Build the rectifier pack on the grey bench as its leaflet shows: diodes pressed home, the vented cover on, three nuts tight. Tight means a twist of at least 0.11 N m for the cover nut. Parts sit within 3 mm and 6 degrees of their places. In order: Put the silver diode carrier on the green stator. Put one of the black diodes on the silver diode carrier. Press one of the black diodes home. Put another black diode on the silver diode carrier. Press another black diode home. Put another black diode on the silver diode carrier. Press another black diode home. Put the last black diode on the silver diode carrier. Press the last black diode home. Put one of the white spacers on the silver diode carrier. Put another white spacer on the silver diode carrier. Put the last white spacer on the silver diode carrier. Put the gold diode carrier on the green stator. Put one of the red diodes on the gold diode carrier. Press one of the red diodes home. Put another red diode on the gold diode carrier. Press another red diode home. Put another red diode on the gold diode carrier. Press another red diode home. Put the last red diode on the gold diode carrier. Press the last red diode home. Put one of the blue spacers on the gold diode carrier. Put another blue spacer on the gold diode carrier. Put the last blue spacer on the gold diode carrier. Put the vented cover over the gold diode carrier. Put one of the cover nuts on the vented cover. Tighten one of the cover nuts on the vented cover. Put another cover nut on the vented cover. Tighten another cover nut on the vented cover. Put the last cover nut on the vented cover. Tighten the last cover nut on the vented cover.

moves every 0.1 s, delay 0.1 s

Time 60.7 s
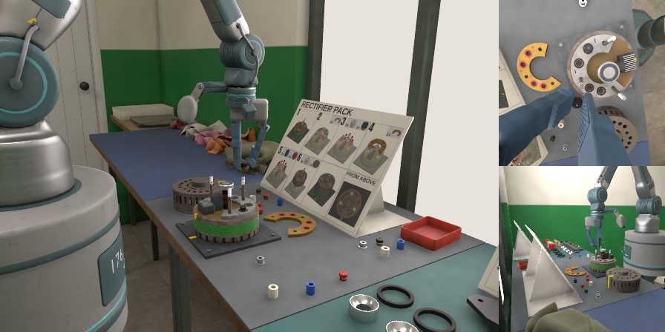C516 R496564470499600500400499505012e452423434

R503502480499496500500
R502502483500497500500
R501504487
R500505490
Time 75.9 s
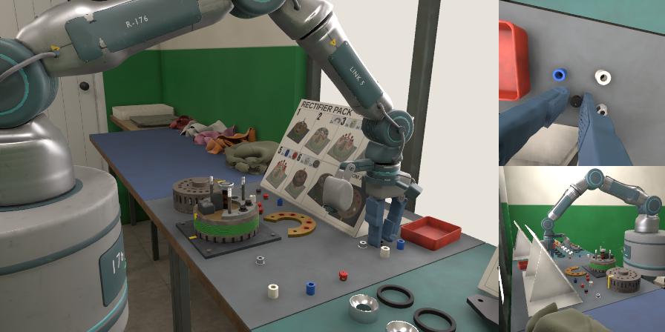C516 R569599444500600499408500462019e500471425

hold
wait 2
R499497499
R499497499500500500490
R499497500
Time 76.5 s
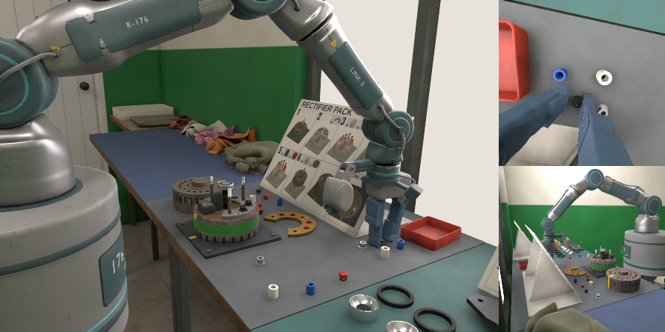C516 R569599444500600499408500462019e500471425

hold
hold
hold
hold
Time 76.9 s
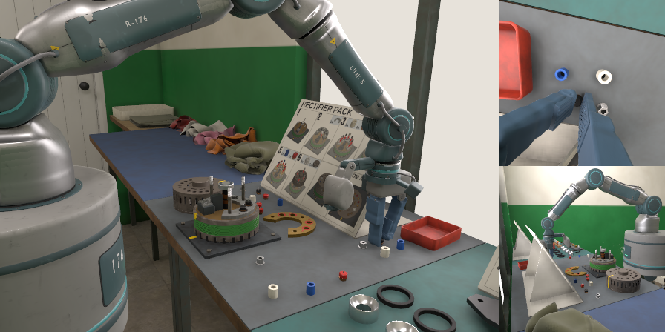C516 R569598444500600499408500462010e500471425

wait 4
R499499499
hold
hold
hold
R499499500500500500509
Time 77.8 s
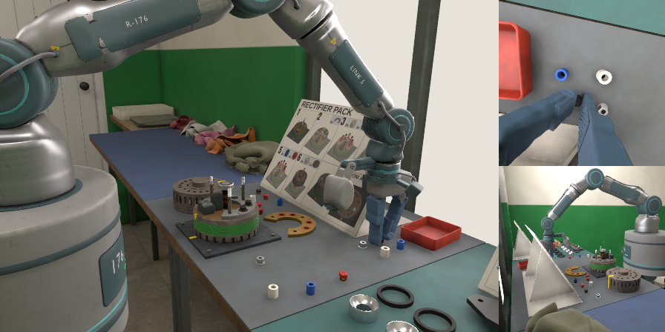C516 R570598444500600499408500462009e500471425

hold
hold
hold
hold
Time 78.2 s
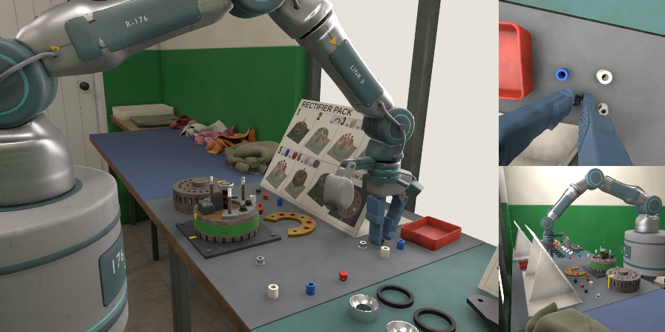C516 R570598444500600499408500462018e500470425

hold
hold
hold
hold
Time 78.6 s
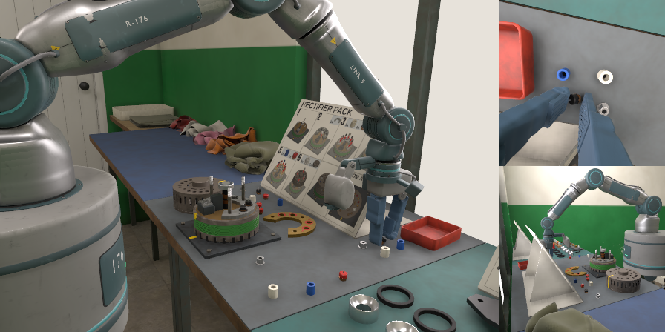C516 R570598444501600499408500462019e500470425

hold
R497501498
hold
R496501497
hold
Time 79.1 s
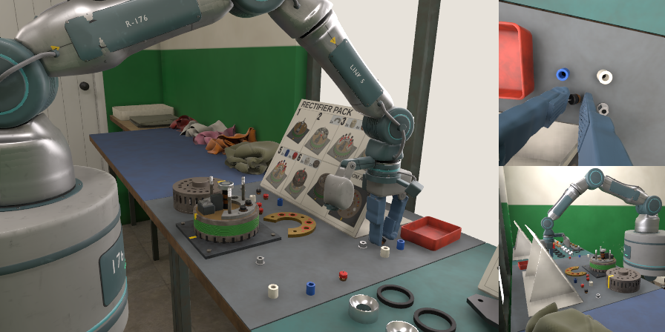C516 R570598444501600499408500462019e500470425

R496502498500500501500
R496502498
hold
R495502498
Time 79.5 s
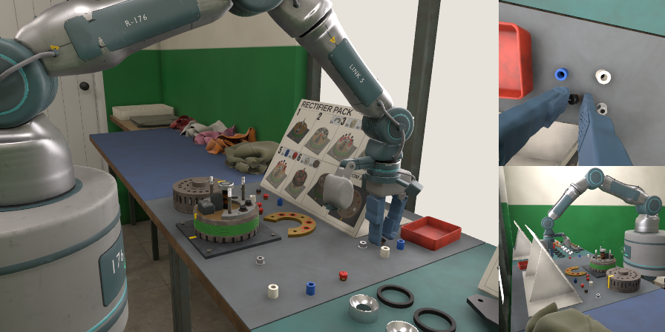C516 R569598444501600500408501462019e500470425

hold
R496502498500500501496
hold
hold
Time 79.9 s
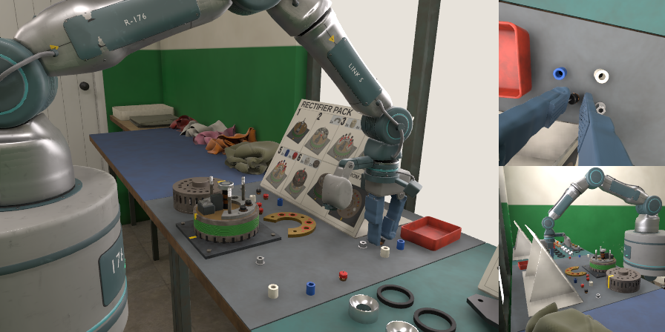C516 R569597444501600500408501462018e499469425

R498502499
hold
hold
hold
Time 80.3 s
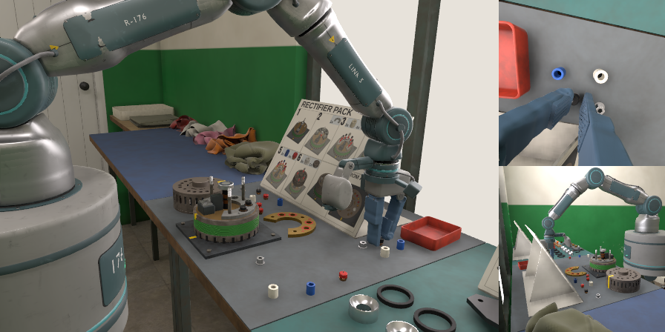C516 R568598444500600500408500462014e500470425

hold
hold
R499500500
hold
R498499499
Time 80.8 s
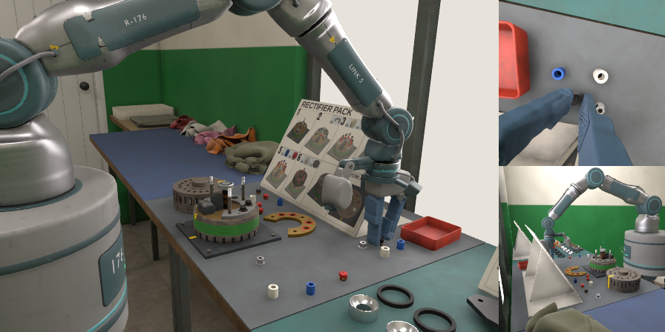C516 R569598444500600500408500462014e500470425

R498498499
hold
R499497499
hold
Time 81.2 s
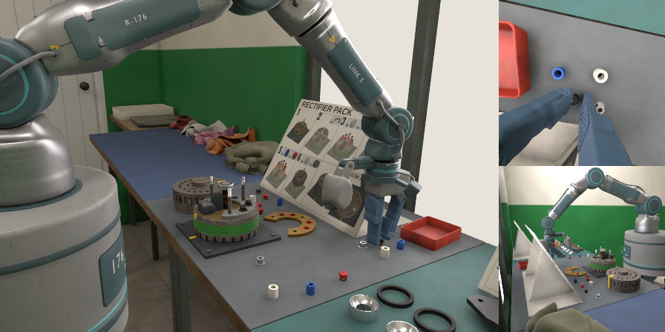C516 R568598444500600500408500462015e499469425

R499497499
hold
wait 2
R499498500500500500505
hold
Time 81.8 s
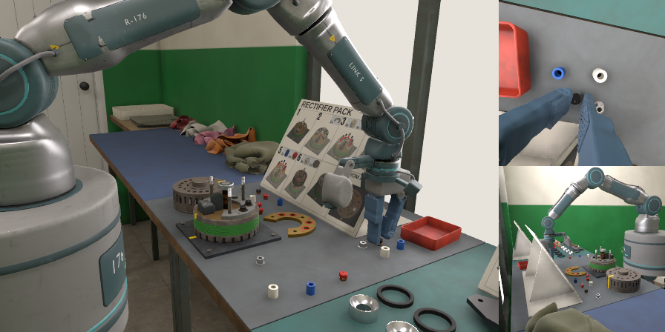C516 R568597444500600500408500462015e499469425

hold
R499499499
hold
R500499499
R500500500501500499500
R500500500
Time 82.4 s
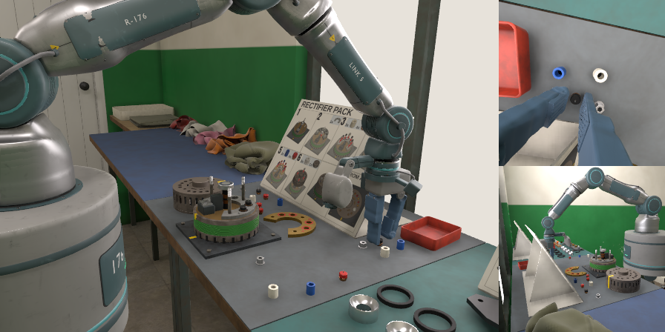C516 R569597444500600500408500462020e499469425

R500501500
R500502500
R499502500
R499501499
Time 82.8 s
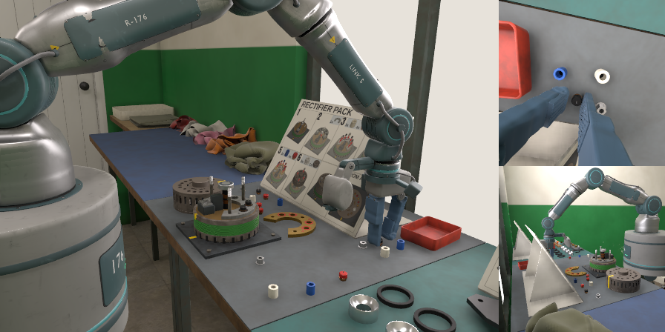C516 R569598444500600500408500462020e500470425

R499501499
hold
hold
hold
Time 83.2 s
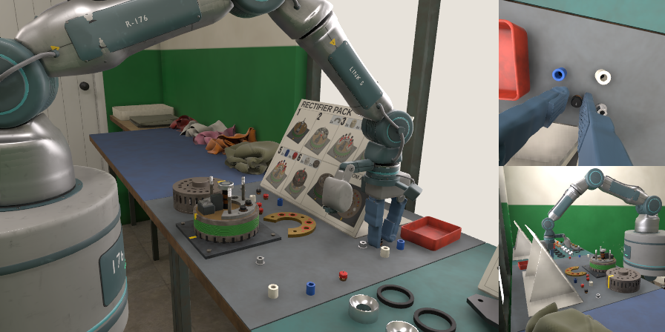C516 R569599444500600500408501462020e500470425

hold
R500499499500500500490
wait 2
R499498500
hold
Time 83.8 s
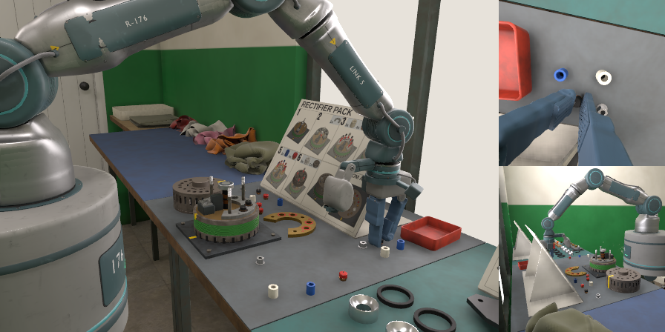C516 R569598444501600500408501462011e500470425

hold
hold
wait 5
R497501499
R497500499
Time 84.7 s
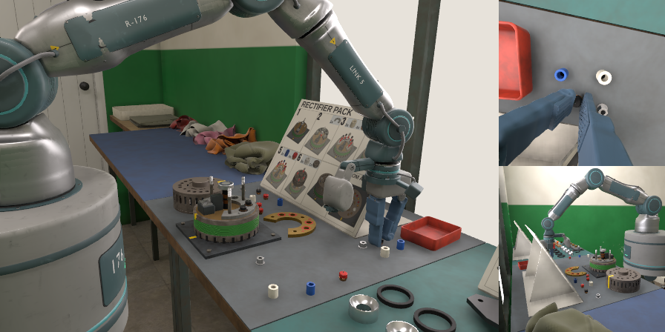C516 R569598444501600500408501462011e500470425

R497499499
hold
R498498499
hold
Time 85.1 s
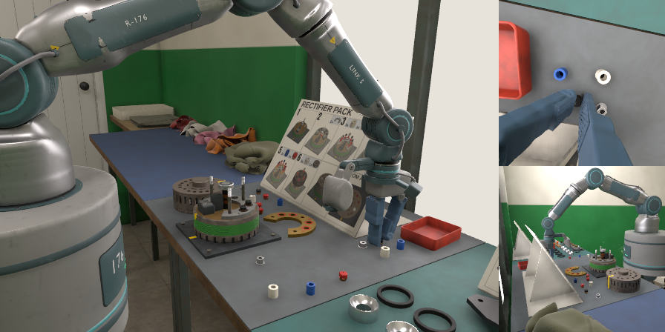C516 R569598444501600500408501462010e500470425

R499497499
R499499499
hold
R499499500
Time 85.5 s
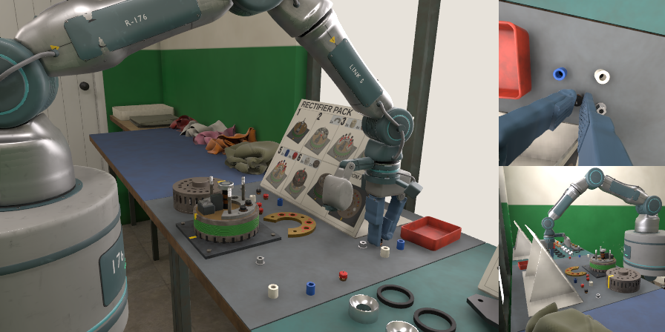C516 R569598444500600500408500462010e500470425

hold
hold
hold
R499498499
R499497499500500500510
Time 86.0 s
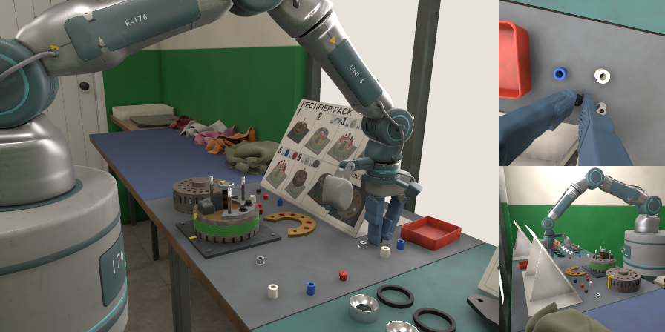C516 R569598444500600500408500462010e500470425

hold
hold
hold
hold
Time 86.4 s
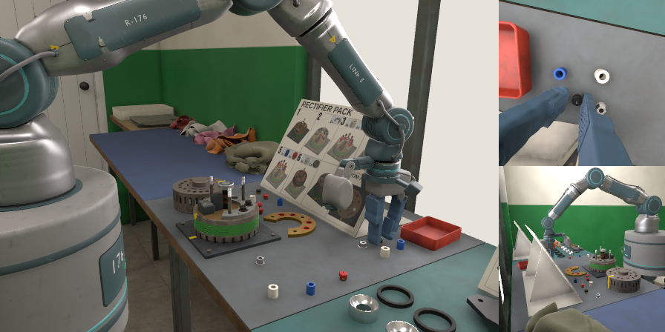C516 R569598444500600500408500462020e500470425

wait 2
R499499499499500502500
R499499499498500504500
R498500499498500505500
R498501499498500505500
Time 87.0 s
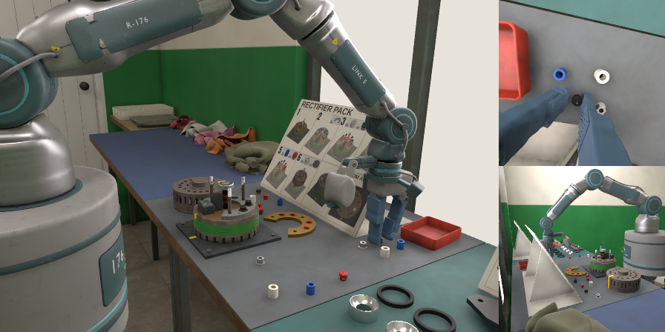C516 R569598444496600498408496462020e500471425

R499501499
R499501499
R499500499500500500500
hold
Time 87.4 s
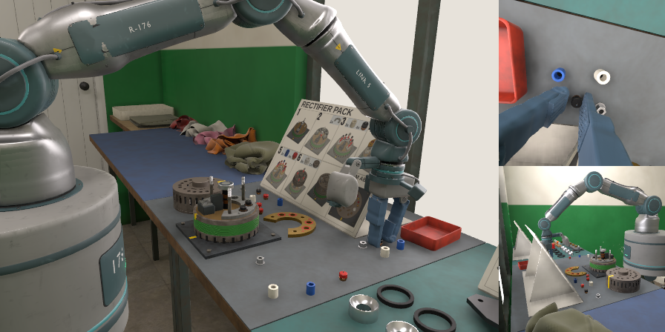C516 R569599444493600497408492462020e501474425

R499500500
hold
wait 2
R499498499500500500495
hold
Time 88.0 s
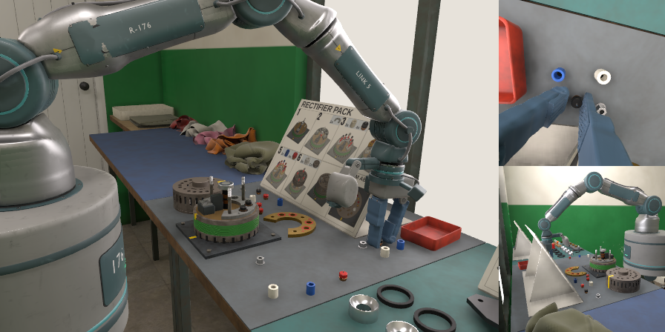C516 R569599444493600497408492462020e501475426

hold
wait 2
R499499499
R499499499500500500496
hold
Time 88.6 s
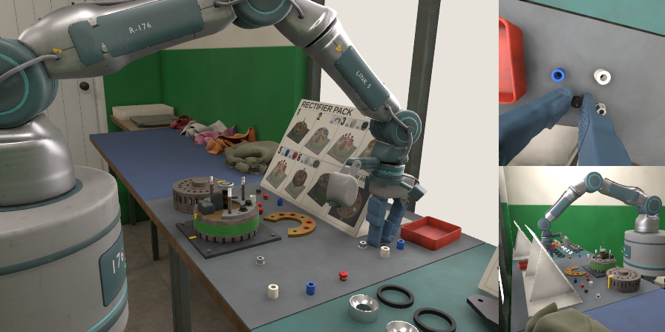C516 R569599444492600497408492462015e501475426

R499499499500500500496
R499499499500500500505
hold
hold
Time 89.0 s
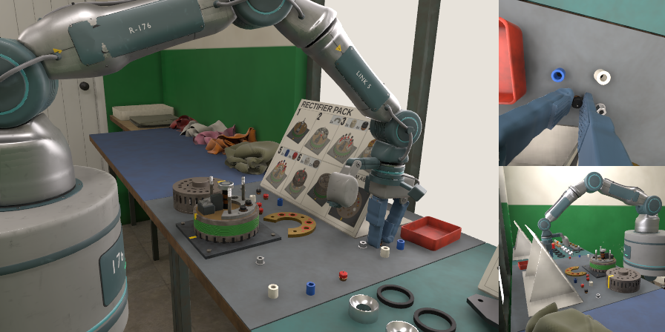C516 R569599444492600497408492462013e502475426

R499493500
R499487500
R498483500500498500500
R497483500500495500500
R496481500500494500500
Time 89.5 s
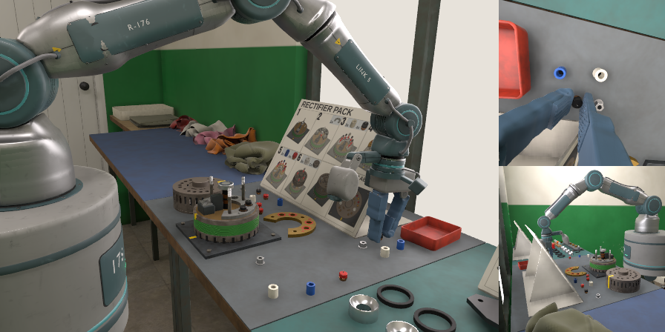C516 R569595444492600497408492461013e500472425

R494478500500494500500
R489476502500493501500
R484475504500492501500
R479475506500492500500
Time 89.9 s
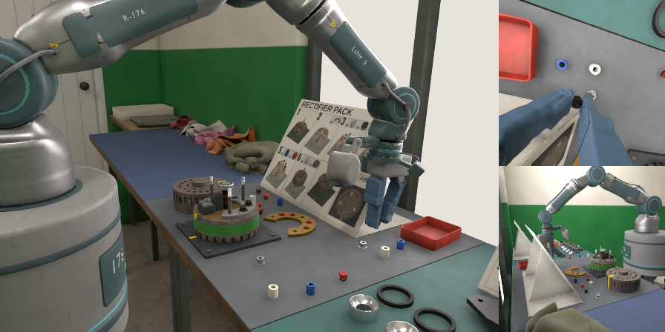C516 R566587444493600496413492452013e497465425

R474476508500491500500
R468476509499490501500
R464476510499490501500
R461478511500489501500
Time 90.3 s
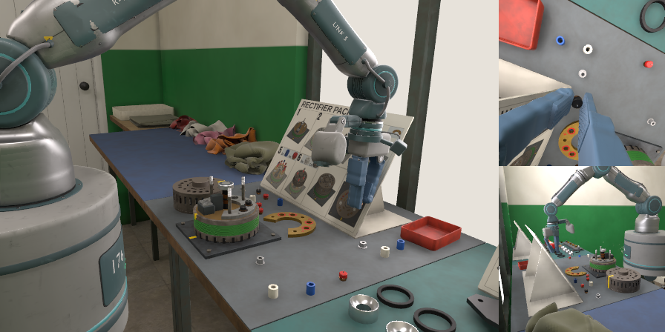C516 R556577448493600495420491441013e489453427

R458480512500489501500
R456482513500489501500
R455483514500489501500
R454486513500488501500
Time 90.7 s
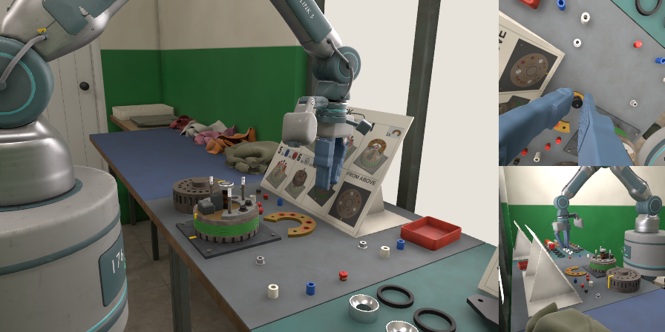C516 R538569454494600493431491429013e477440430

R454489513499488501500
R455492513499489501500
R457494512500490501500
R461496511500491501500
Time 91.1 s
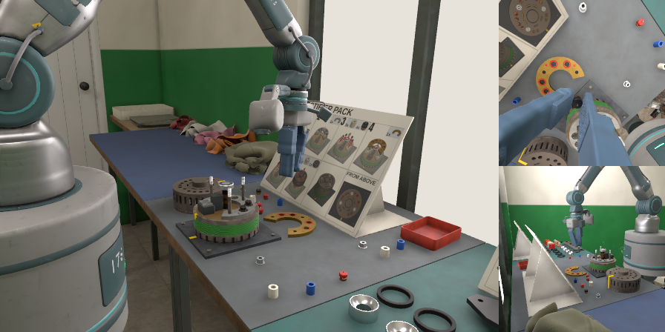C516 R519564460495599491444490418013e465431433

R464498510500491501500
R468500509500491501500
R471501508500492501500
R474501507500493501500
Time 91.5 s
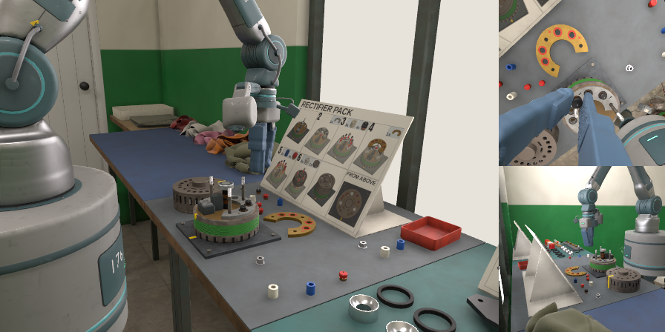C516 R504564465496599490456489411013e457427435

R478502506500493500500
R481502505501494500500
R484502504501495500500
R487504503500497500500
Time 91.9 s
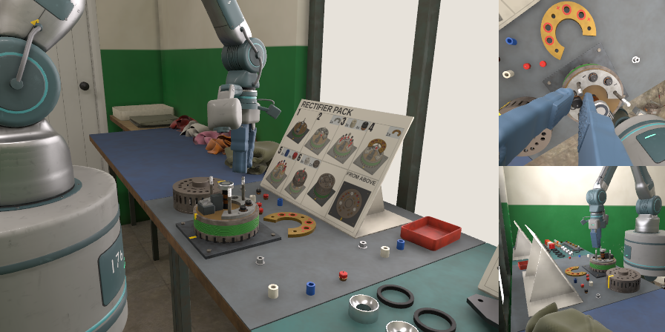C516 R494565468497599490465489407013e453425437

R490506502
R494504501
hold
hold
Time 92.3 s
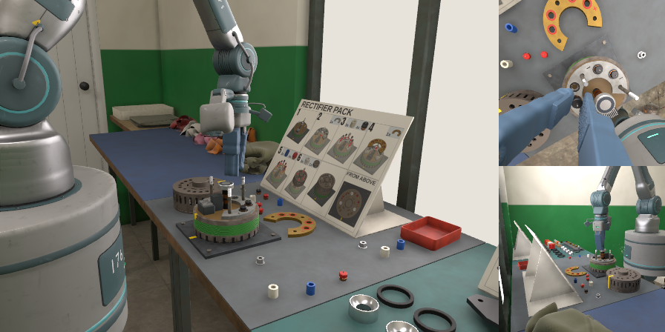C516 R490567470497599489468489406013e452425439

hold
R500501499
R499504499501500501500
R499507499
R499509499
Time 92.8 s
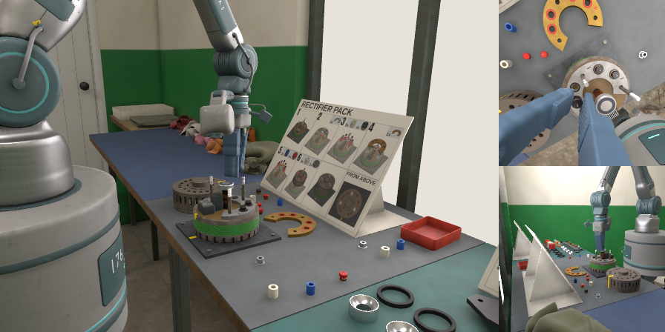C516 R490568470496599490468489406013e453426439

R499511500
R499513500
R499514499
R499514499
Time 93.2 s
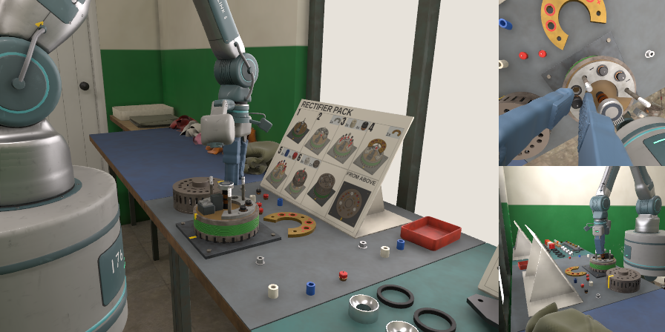C516 R490574470496599490468489406013e456429442

R499512499
R500509499
R500507499
R499505499
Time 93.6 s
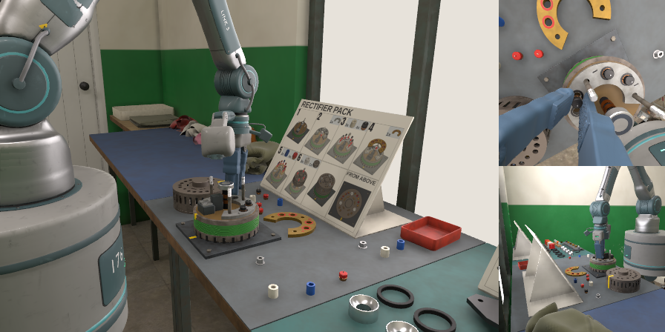C516 R491579470496599490468489406013e458432445

hold
hold
hold
R499499498
hold
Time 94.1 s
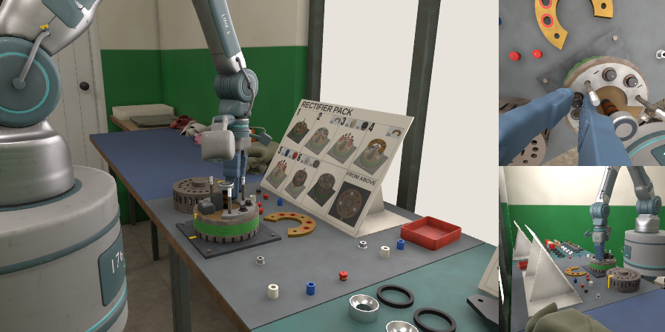C516 R490581470496599490468490406013e459433445

R499499498
hold
R499500499
hold
R499500499
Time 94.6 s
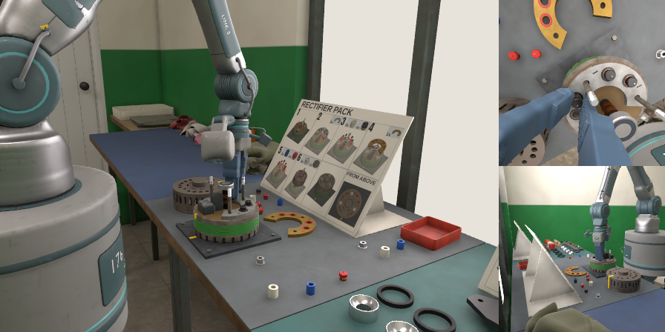C516 R490581470496599490468490406013e459433445

R499500499
hold
R499500499
R499501499
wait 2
R499501499
hold
R499499499
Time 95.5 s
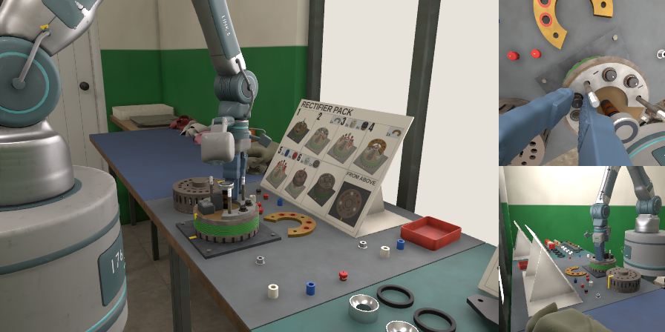C516 R490582470496599490468490406013e460434446

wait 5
R499499499500500500515
R499498499500500500506
hold
hold
hold
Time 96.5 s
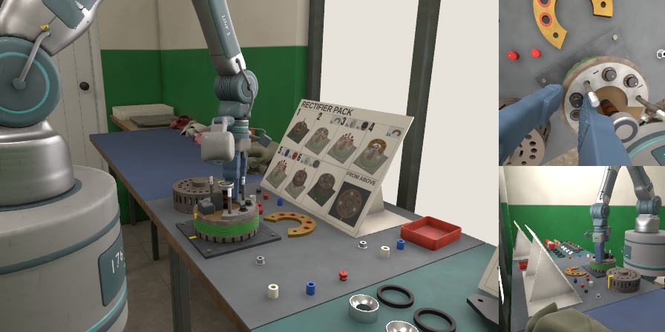C516 R490582470496599490468489406027e460433446

hold
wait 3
R499498498
R499496498
R499494499
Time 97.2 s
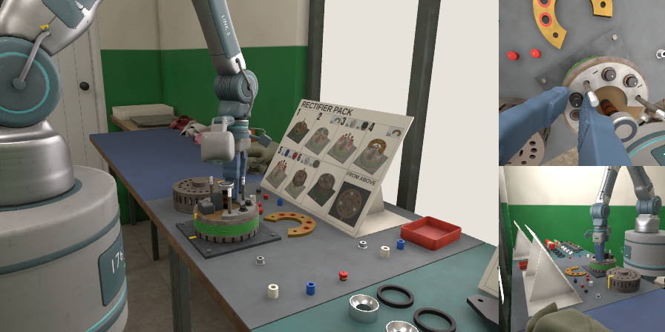C516 R490581470496599490468489406019e460433445

R499492499
R499491499
R499491499
R500494501501500499500
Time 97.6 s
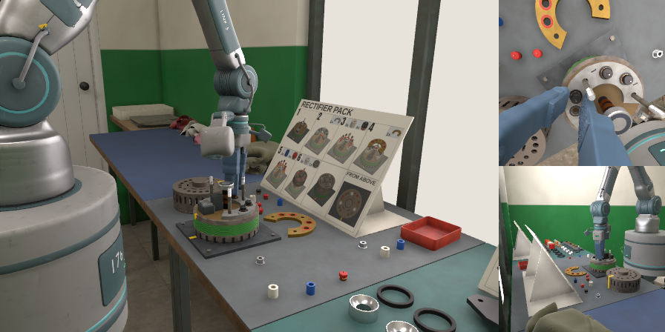C516 R490578470496599490468490406019e458432444

R500497502503500498500
R500499502504500498500
R500500502504500498500
R500500501
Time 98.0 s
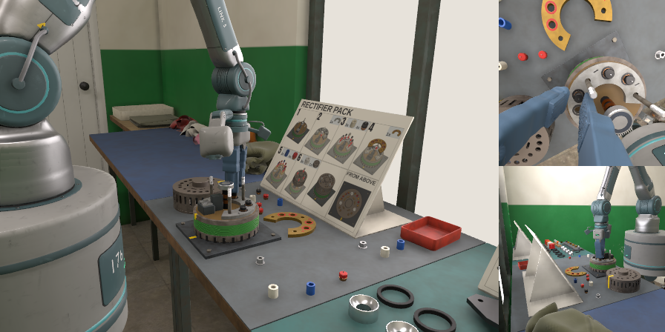C516 R491578471498600494468494406019e457430443

hold
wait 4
R499499500
R499500500
hold
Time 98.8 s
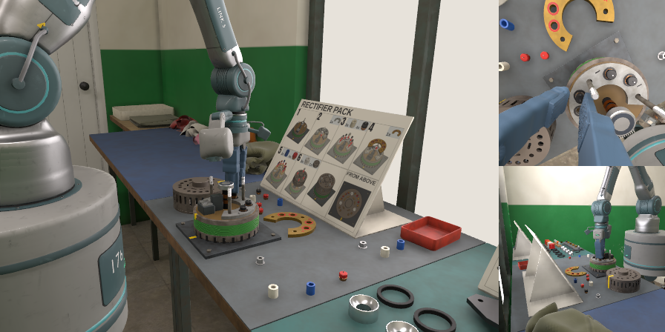C516 R491578471499600495468495405019e457430443

R500501499
hold
R500502499
R500503499
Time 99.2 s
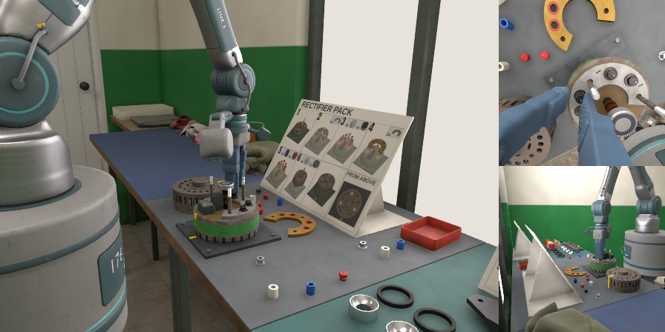C516 R491578471499600495468495405019e457431443

R500503499
R500504499
hold
R500504500
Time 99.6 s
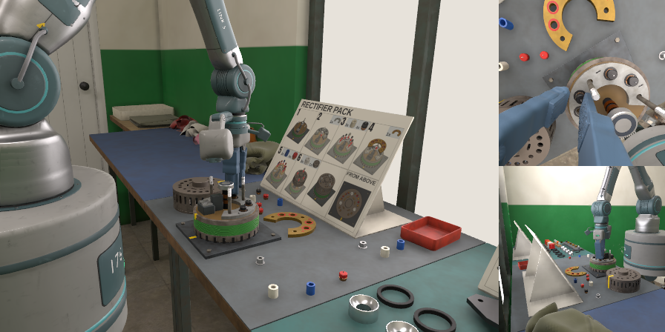C516 R491579471499600495468495405019e458431443

R500504500
R500505500
R500506499
R500506499
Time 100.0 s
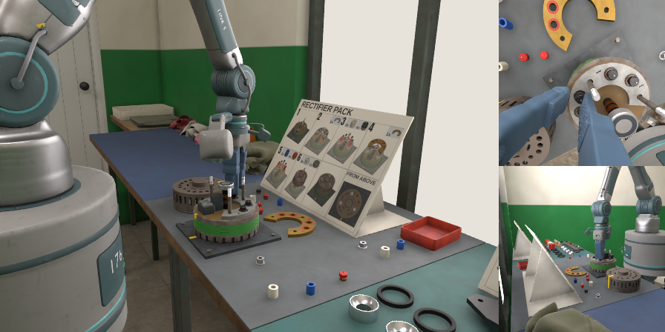C516 R491579471499600495468495405019e458431444

R500506499
R500506499
R500507499
R500508499
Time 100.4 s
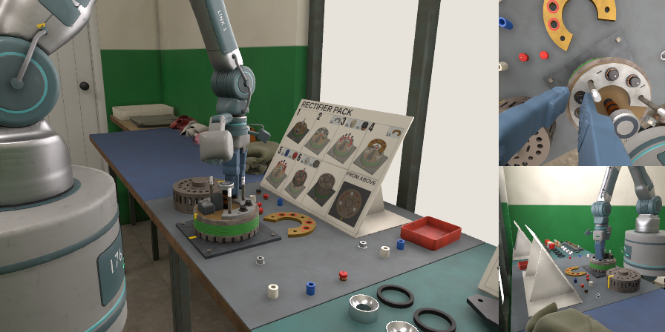C516 R491580471499600495468495405019e458432444

hold
R500509499
R500510499
R500511499
R500499499
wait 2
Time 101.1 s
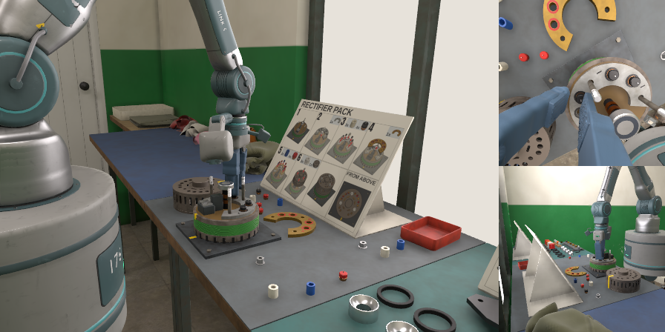C516 R491579471499600495468495405019e458432444

hold
hold
hold
R498495498
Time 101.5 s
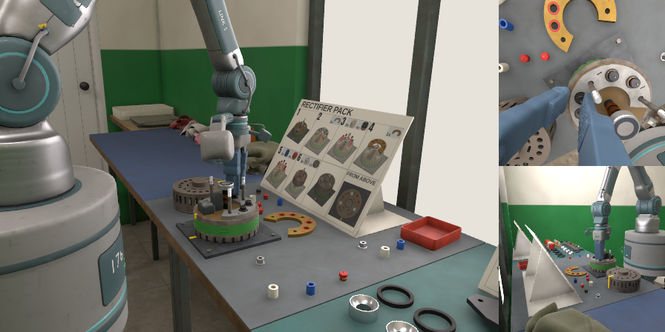C516 R491579472499600496468495405019e458431444

R498489498
R499485499
R499483500
R500481501500498500500
